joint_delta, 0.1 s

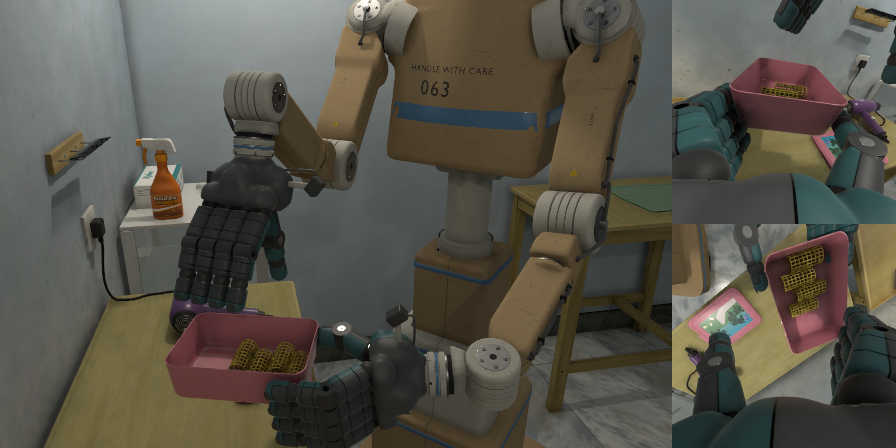R joints 42 -3 88 2 -112 4, 620 -104 266, 24 6 -97, 95 18 24, 156, tips 0 -96 181, 43 93 184, 14 93 184, -14 93 184, -43 93 184. L joints 28 6 47 102 -59 -8, 651 14 157, 46 -88 -8, -87 -47 16, 125, tips 0 81 181, 43 -70 184, 14 -70 184, -14 -70 184, -43 -70 184. Torso joints 631. Camera 1136 425 626, -76 -54 -36, -57 82 -1

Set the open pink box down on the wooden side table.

R597509333524515452499t500500500i500500500m500500500r500500500l500500500 L500500499502498498485t500477504i500516501m500515501r500513501l500513501
